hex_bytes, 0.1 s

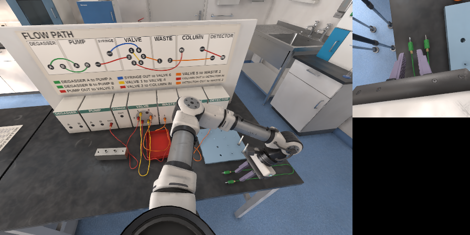R 274 596 266, -49 87 -11, -22 0 98, 26. Base. Head -8 44. Camera 656, 0 69 72, 100 0 0

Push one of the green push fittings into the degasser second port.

7FF7FB8087F2800819C37800800800800800
